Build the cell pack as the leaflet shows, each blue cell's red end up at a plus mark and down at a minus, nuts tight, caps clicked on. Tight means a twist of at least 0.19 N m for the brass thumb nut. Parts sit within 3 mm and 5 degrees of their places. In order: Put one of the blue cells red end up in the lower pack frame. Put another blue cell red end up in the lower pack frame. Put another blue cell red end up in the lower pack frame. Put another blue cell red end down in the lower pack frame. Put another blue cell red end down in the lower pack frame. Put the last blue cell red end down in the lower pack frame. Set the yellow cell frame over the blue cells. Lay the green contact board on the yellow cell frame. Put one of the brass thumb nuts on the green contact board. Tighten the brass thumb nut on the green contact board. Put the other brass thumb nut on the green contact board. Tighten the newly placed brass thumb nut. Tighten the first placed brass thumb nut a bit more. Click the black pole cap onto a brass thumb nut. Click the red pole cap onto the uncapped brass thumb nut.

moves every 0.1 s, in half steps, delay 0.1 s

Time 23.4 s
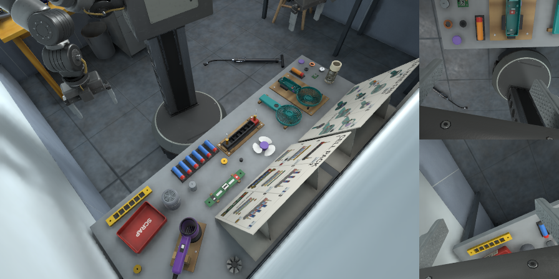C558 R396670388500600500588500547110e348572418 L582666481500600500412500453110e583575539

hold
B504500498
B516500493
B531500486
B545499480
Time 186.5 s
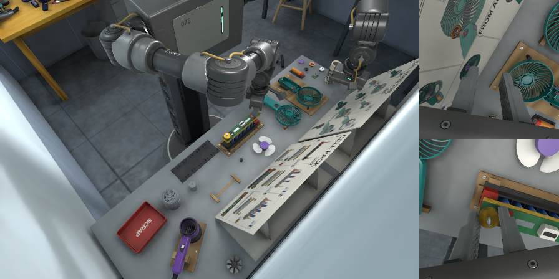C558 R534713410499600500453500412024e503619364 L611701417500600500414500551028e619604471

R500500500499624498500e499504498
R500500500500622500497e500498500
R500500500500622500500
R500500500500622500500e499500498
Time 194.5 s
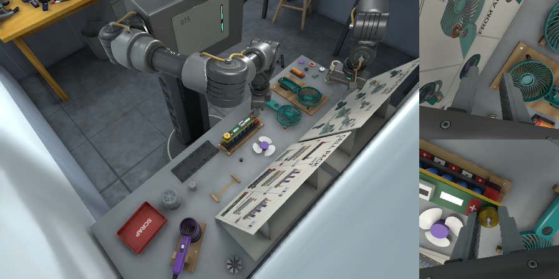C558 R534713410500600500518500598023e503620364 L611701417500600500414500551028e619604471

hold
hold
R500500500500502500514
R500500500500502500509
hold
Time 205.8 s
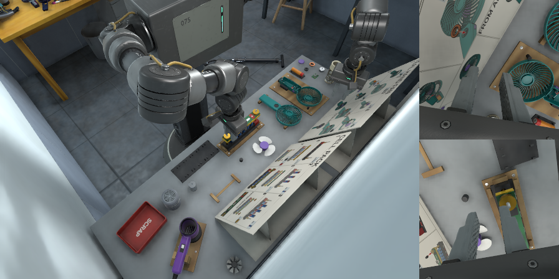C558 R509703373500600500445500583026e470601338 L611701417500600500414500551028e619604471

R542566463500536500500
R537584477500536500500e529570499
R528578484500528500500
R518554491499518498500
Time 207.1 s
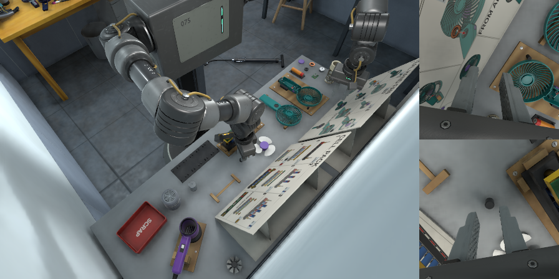C558 R517725367500600500469500595026e477621338 L611701417500600500414500551028e619604471

R499538503
R501528502
R500514500
hold
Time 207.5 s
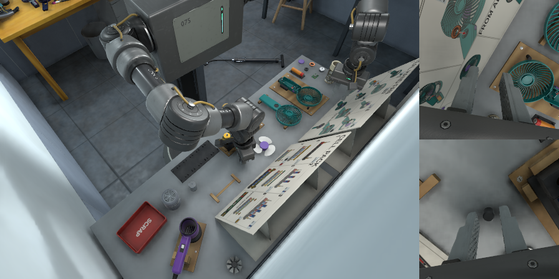C558 R517732367500600500469500595026e478626338 L611701417500600500414500551028e619604471

hold
R500500500500500500474
hold
hold
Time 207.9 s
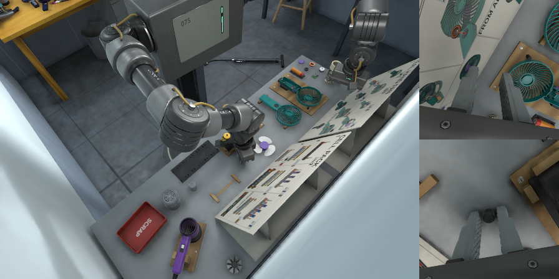C558 R517732367500600500469500595013e477626338 L611701417500600500414500551028e619604471

hold
R500498500
R500484500e501484502
R498466501e498466501
R496436502
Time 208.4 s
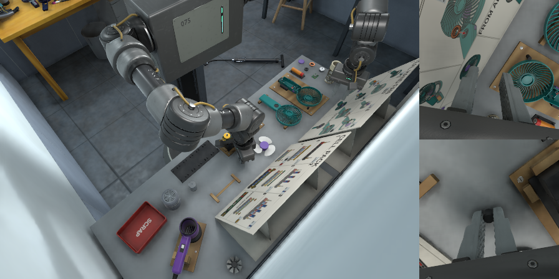C558 R517730367500600500469500595013e477623338 L611701416500600500414500551028e619604471

R493414508
R488400515
R477400525
R468410539e482424509
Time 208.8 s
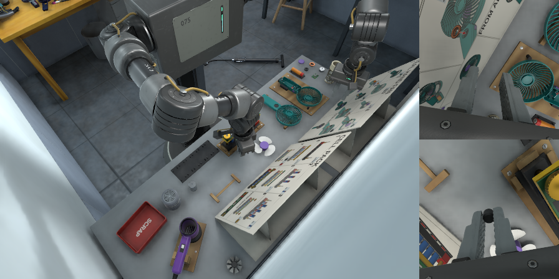C558 R516714369501600500469500595013e474610338 L611701417500600500414500551028e619604471

R459424552
R453448557
R453472553
R464496536
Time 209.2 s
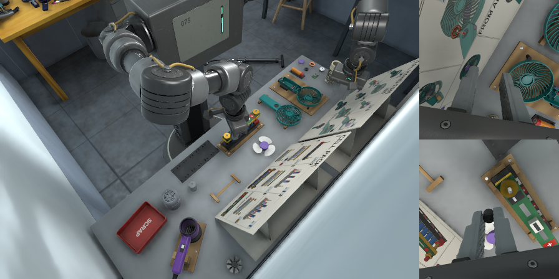C558 R508700379501600500469500595013e472600340 L611701417500600500414500551028e619604471

R481508521
R495510507
R499506503
hold
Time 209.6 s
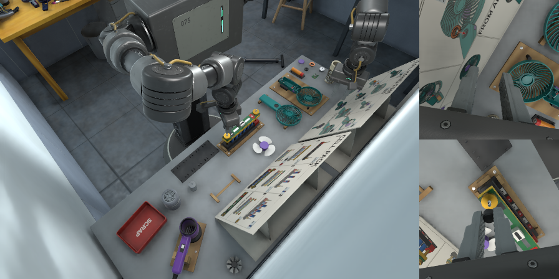C558 R504701383500600500469500595013e473601340 L611701416500600500414500551028e619604471

hold
hold
R500510500
R500522500
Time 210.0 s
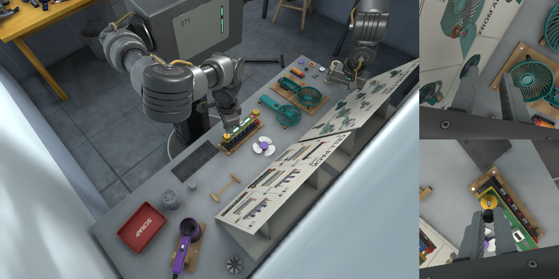C558 R504702383500600500469500595013e473601340 L611701417500600500414500551028e619604471

R500528500
R500526500
R500520500
R498516501
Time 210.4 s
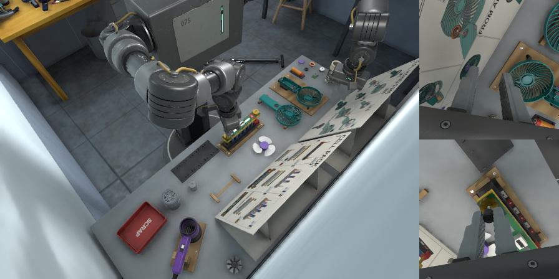C558 R504707383500600500469500595013e475606340 L611701417500600500414500551028e619604471

hold
hold
hold
R502502499
R500506500
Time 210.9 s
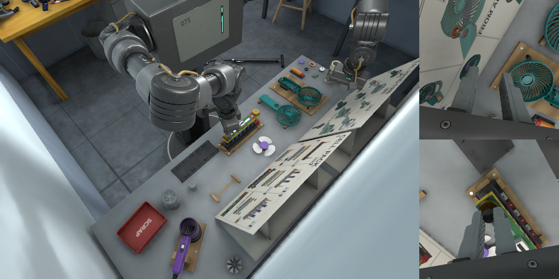C558 R504708383500600500469500595013e475607339 L611701417500600500414500551028e619604471

R500512500
R500514500
R500512500e506504504
R500514500
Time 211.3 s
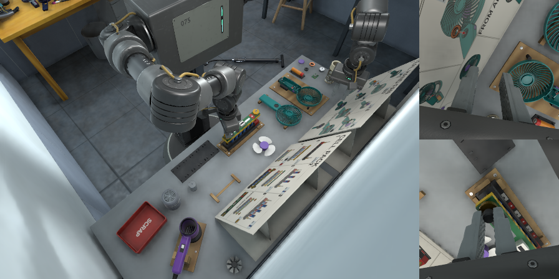C558 R504709383500600500469500595013e475608340 L611700417500600500414500551028e619604471

hold
hold
R500510500
R500506500
R500500500
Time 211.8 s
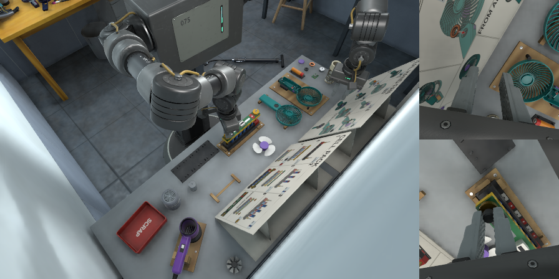C558 R504709383500600500469500595013e476607340 L611701417500600500414500551028e619604471

R500498500
R500496500
hold
hold
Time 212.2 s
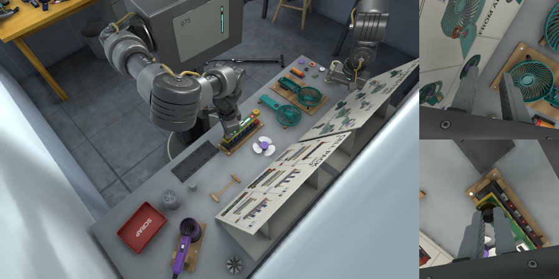C558 R504709383500600500469500595013e476607340 L611701417500600500414500551028e619604471

hold
R498498501500500500514
hold
hold
R500498500
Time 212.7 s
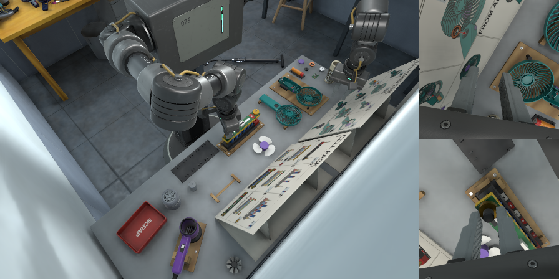C558 R504709383500600500469500595027e476607340 L611701417500600500414500551028e619604471

R500498500 L498498501
R500486500 L496486504
R499474498 L491470513
R498468496 L473454536
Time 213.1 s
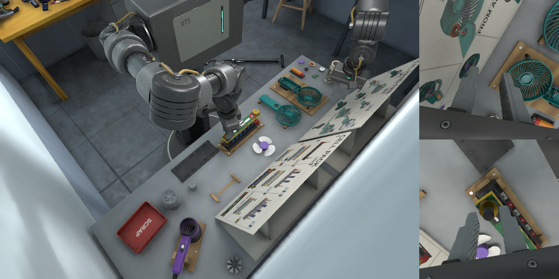C558 R504706383500600500469500595027e475605340 L611698417500600500414500552028e618603473

R493470490 L455448561
R484474468 L443450578
R472478445 L441456583e499474570
R463488422 L449466568e497476555
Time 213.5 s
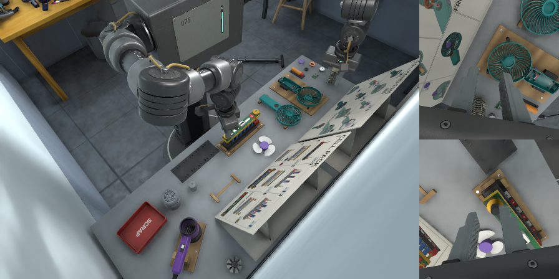C558 R502701377500600500469500595027e467601337 L601689431500600499414501551028e619598485

R459496415 L462476548
R467502429 L480490523
R477502451 L494496510
R490500476
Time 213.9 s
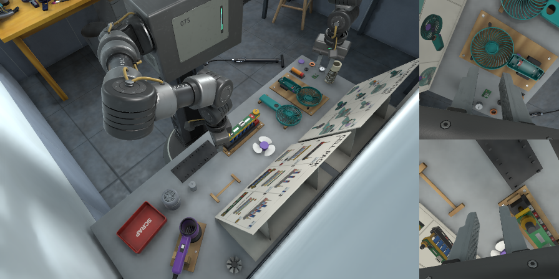C558 R495701364500600501469499595027e453601331 L596685437500600500414500551028e619596490

hold
hold
hold
hold
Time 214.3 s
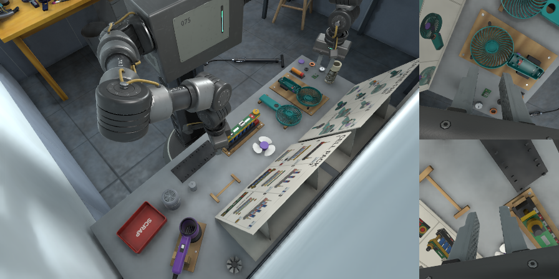C558 R494700363500600500469500595027e452601330 L596685438500600500414500551028e619595490

hold
B501500499
B510500492
B525500481
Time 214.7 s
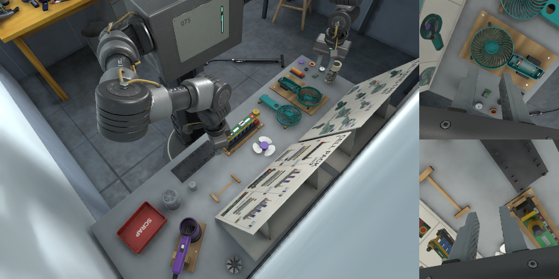C558 R494700362500600500470500596027e451601330 L596685436500600499415500553028e620596487

L501502493 B540499472
B548499469
L504506489 B547499468
B538500474
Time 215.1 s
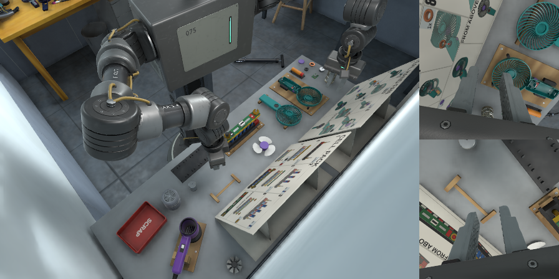C558 R493701343500600501480499598027e446601317 L603686406500600500421499561028e630596457

B523500485
hold
L496494513
hold
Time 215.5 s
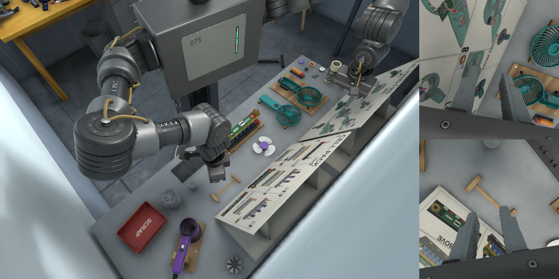C558 R493700339500600500482500598027e446601312 L604685399500600500422500562028e633596448

hold
hold
hold
hold
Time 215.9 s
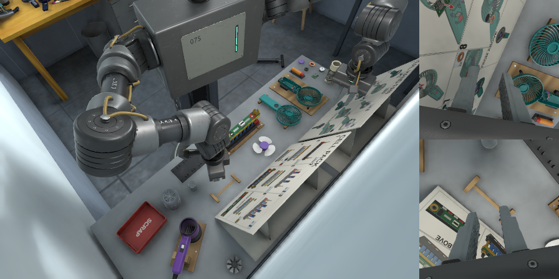C558 R493701338500600501483499598027e446601313 L604686398500600500422500563028e633596448

hold
hold
hold
hold
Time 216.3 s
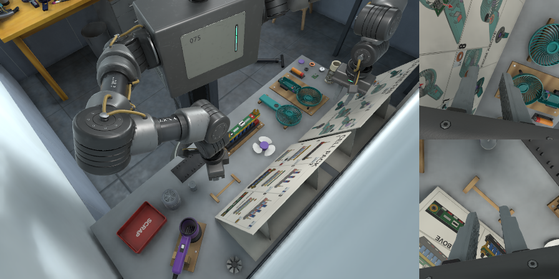C558 R492700339500600500483500598027e446601313 L604685399500600500422500563028e633595448

R496488496500502500500
R489476488500508500500
R471474461497522499500
R453482434497536499500
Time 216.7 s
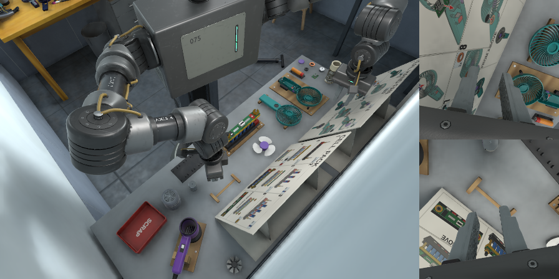C558 R490697336500600500489500599027e441599313 L604685399500600500422500563028e633595448

R438494413495546498500
R431500403495550498500e405504499
R427504400495552498500
R428504402495554498500
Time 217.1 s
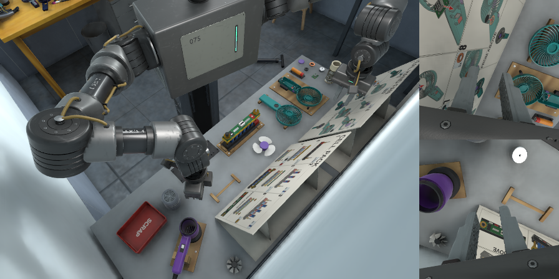C558 R477696317501600497521503598027e423600312 L603685398500600500422500563028e633596448

R428508402495556498500
R428514402495558498500
R426522403494562496500e438526507
R427528405492564497500e449526506
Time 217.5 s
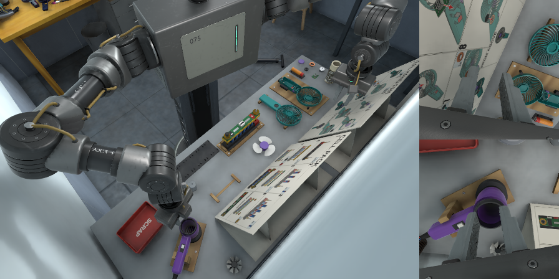C558 R463699298501600493558505581027e408605313 L603685398500600500422500563028e633596448

R434536405491566496500e463530503
R442544404492568493500e472544498
R453552403492568493500e479558495
R457558401491570491500
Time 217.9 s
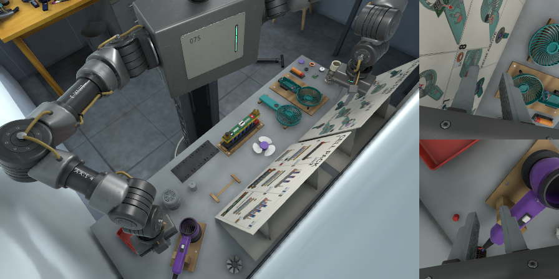C558 R451707279500599489588505547027e402613313 L603685399500600500422500563028e633595448

R459562402491570491500
R462558407491564491500
R472546427494552492500
R483530448495536494500
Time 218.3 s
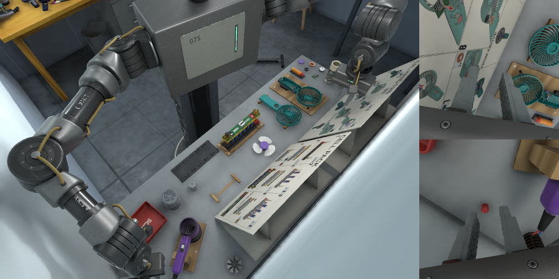C558 R442718262500599484600501505027e404623312 L603685398500600500422500563028e633595448

R494514474496518497500
R499504489497506499500
hold
hold
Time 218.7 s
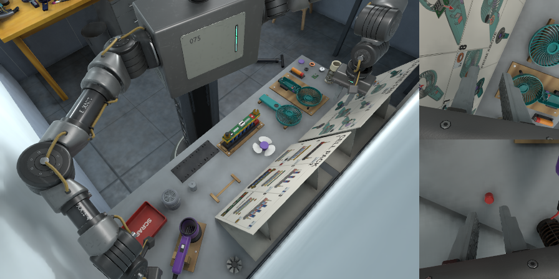C558 R441720258500599483600500497027e405625311 L603685399500600500422500563028e633595448

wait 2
R503518501
R503536501
R502550499
R501546497
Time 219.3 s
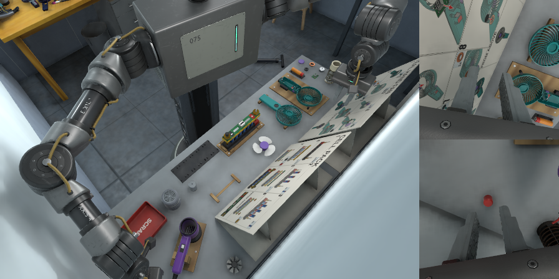C558 R442725258500598483600500497027e406629311 L603685399500600500422500563028e633595448

R499538498
R501526497
hold
R500504500
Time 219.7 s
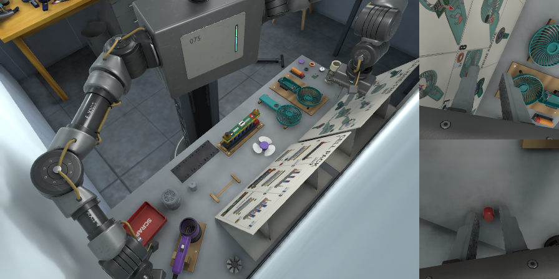C558 R442732257500598483600500497027e408633310 L603685398500600500422500563028e633595448

hold
hold
R500500500500500500473
Re504496498
hold
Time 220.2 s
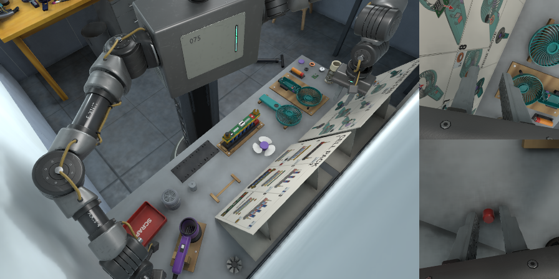C558 R442732257500598483600500497017e408632310 L603685398500600500422500563028e633595448

hold
hold
hold
R499490503
R500472504
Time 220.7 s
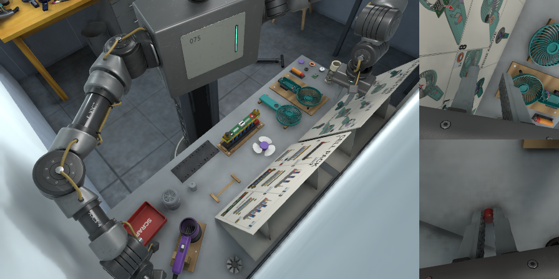C558 R442731258500598483600500497012e408632310 L603685398500600500422500563028e633595448

R504448512500494500500
R506430521501484502500
R512432532501464506500e481448507
R518448540501444511500e489454505
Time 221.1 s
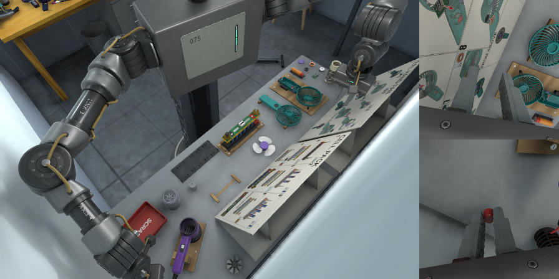C558 R443720261500598482600501508012e404624312 L603685398500600500422500563028e633595448

R523466545503430514500e497462504
R525474546505424513500e504466503
R527474545505420513500e504470503
R526472547504420512500e499484503
